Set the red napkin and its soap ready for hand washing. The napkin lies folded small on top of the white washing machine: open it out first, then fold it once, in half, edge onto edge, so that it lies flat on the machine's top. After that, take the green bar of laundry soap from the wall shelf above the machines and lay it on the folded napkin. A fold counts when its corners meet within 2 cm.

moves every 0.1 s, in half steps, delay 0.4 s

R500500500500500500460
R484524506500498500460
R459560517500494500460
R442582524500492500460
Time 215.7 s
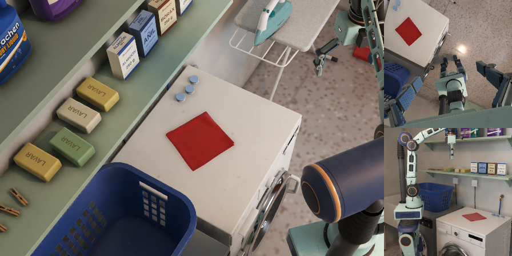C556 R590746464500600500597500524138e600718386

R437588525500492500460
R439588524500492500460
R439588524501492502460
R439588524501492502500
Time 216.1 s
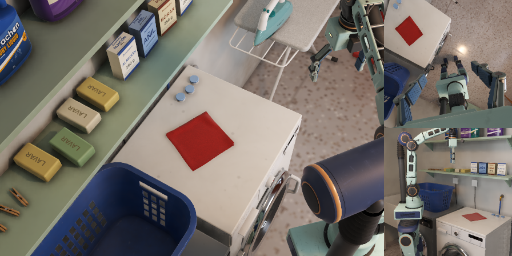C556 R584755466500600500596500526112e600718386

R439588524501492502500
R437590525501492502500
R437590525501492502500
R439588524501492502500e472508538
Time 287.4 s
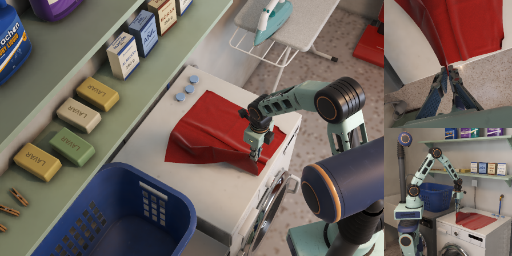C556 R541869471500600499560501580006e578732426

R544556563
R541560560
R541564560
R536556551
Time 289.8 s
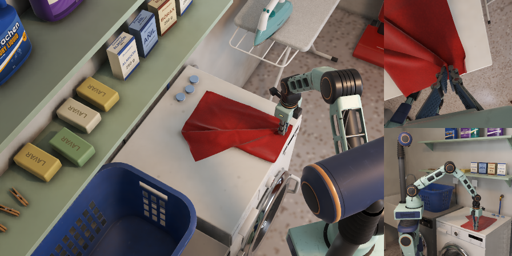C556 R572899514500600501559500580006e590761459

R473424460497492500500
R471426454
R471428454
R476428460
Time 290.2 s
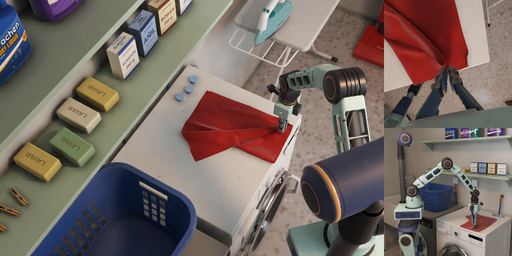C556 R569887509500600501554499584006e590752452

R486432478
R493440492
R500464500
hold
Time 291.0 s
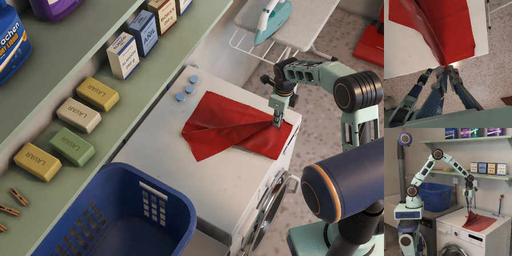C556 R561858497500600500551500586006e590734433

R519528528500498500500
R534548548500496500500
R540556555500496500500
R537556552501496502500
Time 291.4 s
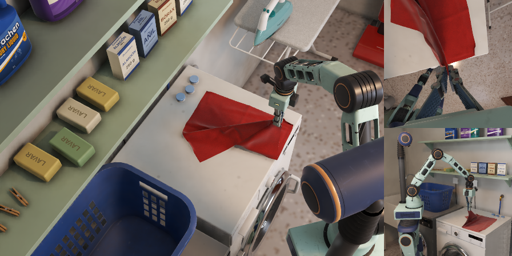C556 R561858497500600500551500586006e590734434

R530554543
R527554537
R525556534
R523558533
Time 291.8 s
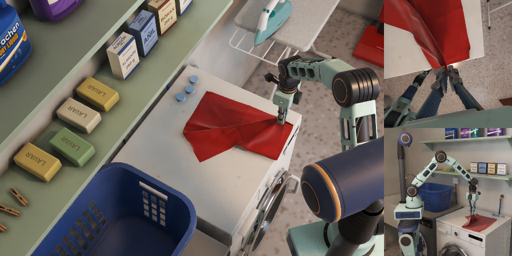C556 R567867506500600499549501587006e592741442

R521556527
R517552522
R512548516
R509548513
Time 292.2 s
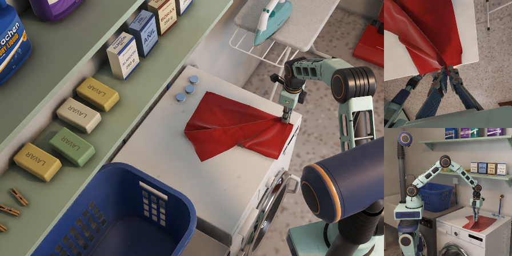C556 R573879514500600499548501588006e594751452

R508548512
R507540508
R504522505
hold
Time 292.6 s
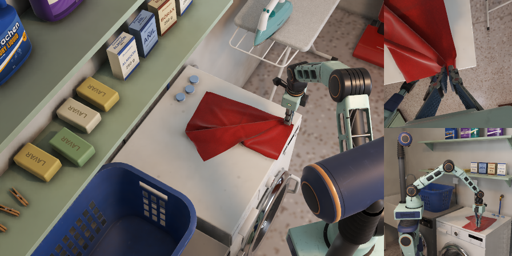C556 R577891519500600499548501588006e595760458

R500500500
hold
R500500500500500500512
R502500499
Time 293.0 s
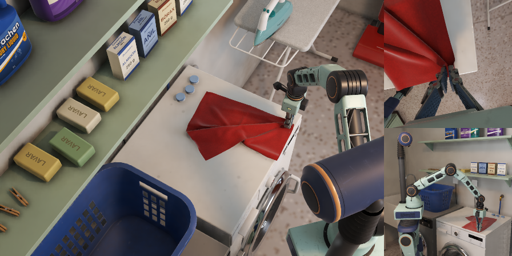C556 R578899521500600500548501588006e595765462

R503502500
R506502510
R510500518
R511500522
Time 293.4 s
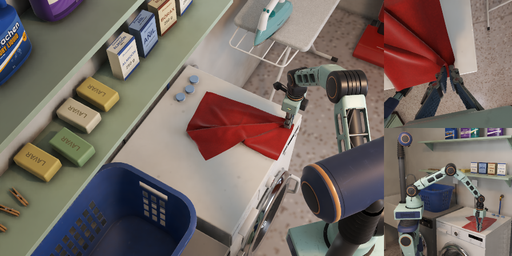C556 R578899521500600500548500588011e595765462

R510490521502500499500
R506458513
R491438502500498500510
R455454481500494500500
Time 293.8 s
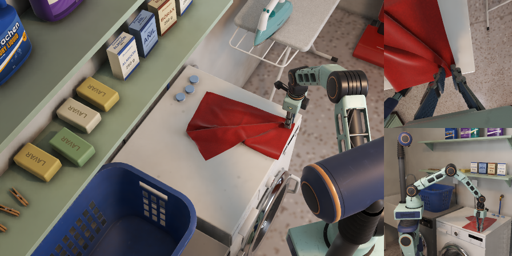C556 R580899523500600500548500588018e596767463

R420484463500488500500
R405496455499486498500
R408494455499486498500
R407492454500486500500
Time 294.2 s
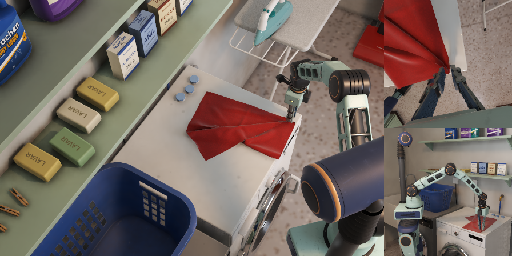C556 R580891526500600500548500588019e597764461

R405492455500488500500
R407494457500488500500
R408494455498486501500
R407494454498486501500
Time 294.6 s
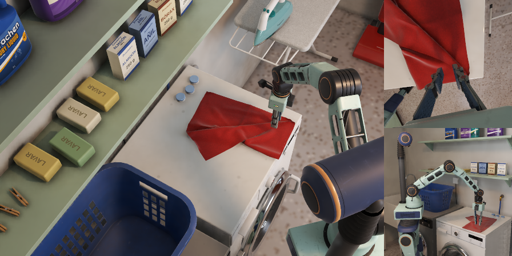C556 R562889517501600500539500592028e587759457

R408492455500486500500
R407492457500486500500
R407494457500488500500
R407494457500488500500
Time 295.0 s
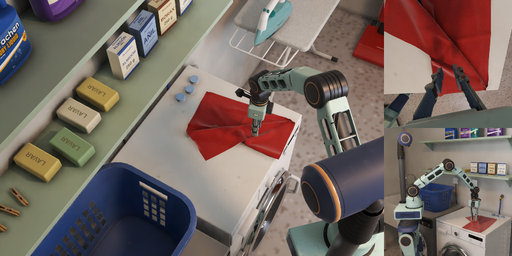C556 R542887508500600500530500595028e577757453

R408498455500488500500
R412510457498488501500
R421526460498492501500
R429542467
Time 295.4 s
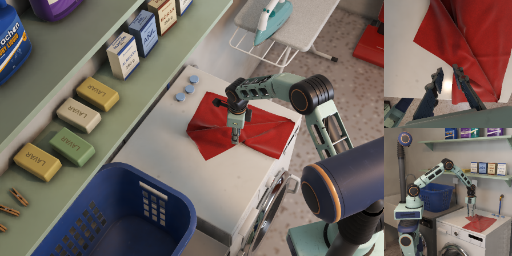C556 R522886498501600500520500598028e566758449

R441546472
R470528487
R492508497
hold
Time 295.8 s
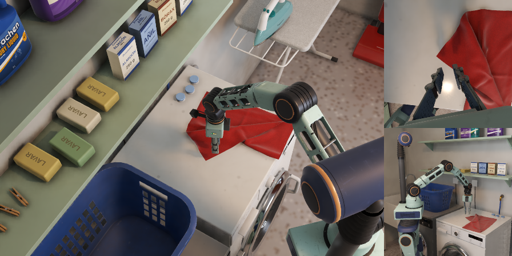C556 R503888489501600500512500599028e556762446

hold
R500502500
R501504502
R500508503
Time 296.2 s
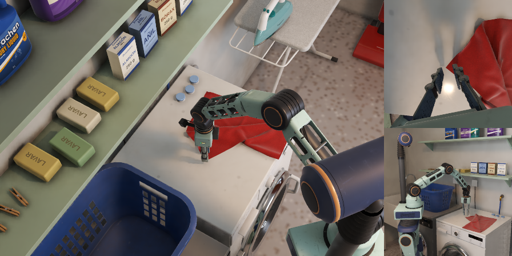C556 R495894485501600500512500599028e550768445

R500510503
R500510503
R501508504501500502500
R501508504
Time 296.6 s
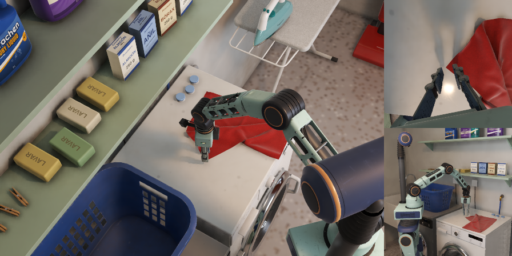C556 R495894485500600500512500599028e550768445

R500508503
R500508503
R500510503
R500510500
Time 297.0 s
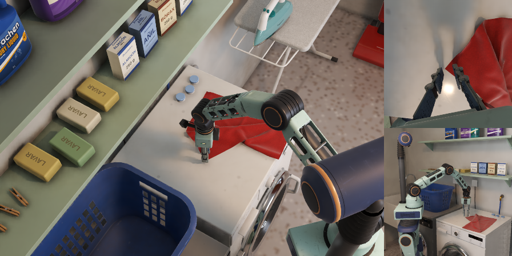C556 R495897486500600500512500599028e550769446

R500510500
R500508500
R500508500
R500500500500500500503
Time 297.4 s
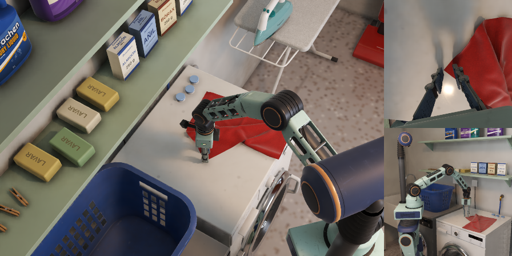C556 R495898487500600500512500599028e549771447

R500500500500500500503
hold
hold
hold
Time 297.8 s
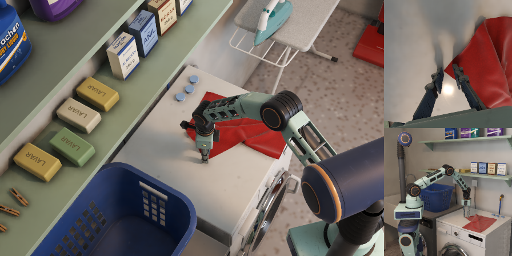C556 R495900487500600501512499599028e549772447

hold
R500502500500500500469
R500504500
hold
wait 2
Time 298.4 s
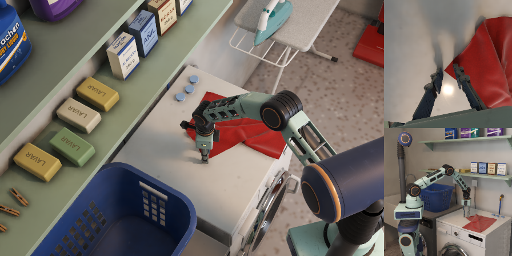C556 R495899487500600501512499599031e549771447

R500498500
R501486504
R502472509
R502464511
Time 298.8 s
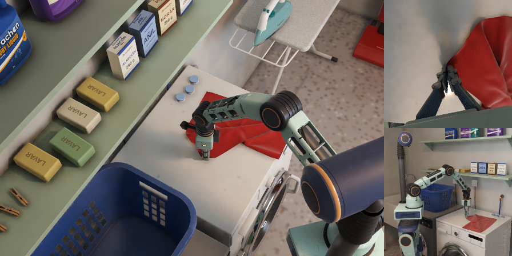C556 R495900487500600501512499599002e549772447

R501466510
R500480506
hold
hold
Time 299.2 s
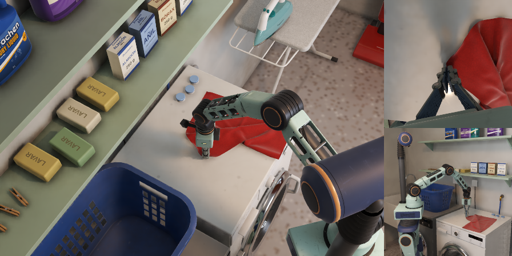C556 R496897488500600501512499599001e550770447

R500500500
hold
R500484506
R499460514501500504500
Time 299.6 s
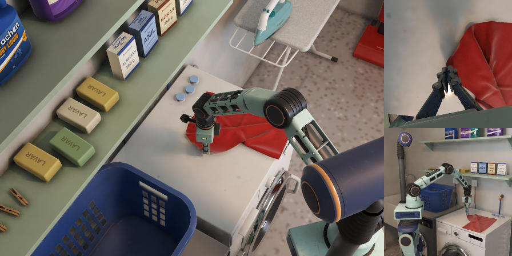C556 R496893489500600501512499599001e551768446

R500438524502500506500
R503430534504500507500
R504430541504500507500
R505434549504500507500
R506440556504500507500
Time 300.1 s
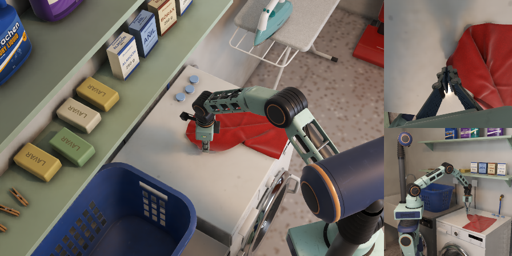C556 R496889490499600501512499599001e553766446

R507448563504500507500
R507454569504500507500
R506462574505500506500
R506470577505500506500
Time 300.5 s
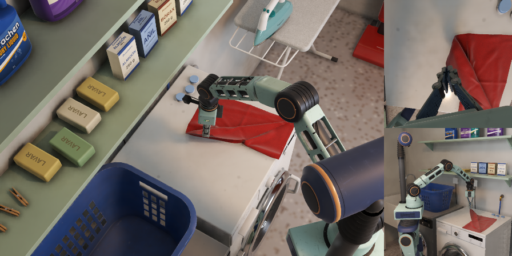C556 R496874499493600504512497599001e559759446

R506478580504500507500
R505488575504500507500
R502494570505500506500
R499498548504500505500
